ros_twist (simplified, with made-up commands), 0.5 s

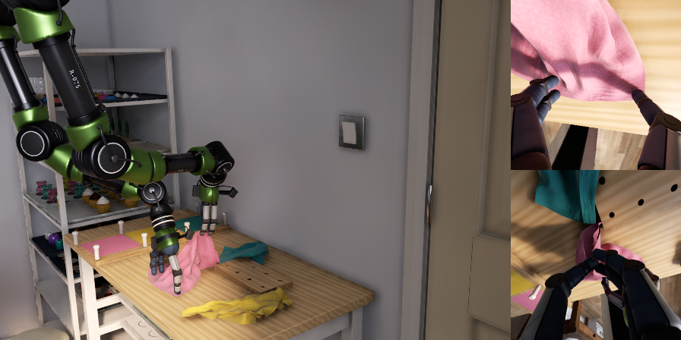R 523 -85 901, -11 3 -99, -32 -95 0, 0, tips 0 -5 146, 12 4 147, -12 4 147. L 372 -117 802, 1 11 -99, -4 -99 -11, 106, tips 0 62 145, 12 -61 146, -12 -60 147. Base. Camera -204 -1303 1383, 59 78 -21, 80 -60 -3

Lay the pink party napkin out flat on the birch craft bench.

right_twist: {linear: {x: 0.000, y: 0.000, z: 0.000}, angular: {x: 0.00, y: 0.00, z: 0.00}}
right_gripper: {position: 0.000}
right_thumb: {thumb_x: 0.000, thumb_y: 0.000, thumb_z: 0.000}
right_index: {index_x: 0.000, index_y: 0.000, index_z: 0.000}
right_middle: {middle_x: 0.000, middle_y: 0.000, middle_z: 0.000}
left_twist: {linear: {x: 0.001, y: 0.000, z: 0.028}, angular: {x: 0.00, y: 0.01, z: 0.00}}
left_gripper: {position: 0.107}
left_thumb: {thumb_x: 0.000, thumb_y: -0.002, thumb_z: 0.002}
left_index: {index_x: 0.000, index_y: 0.000, index_z: 0.000}
left_middle: {middle_x: 0.000, middle_y: 0.000, middle_z: 0.000}
cmd_vel: {linear: {x: 0.000, y: 0.000}, angular: {z: 0.000}}
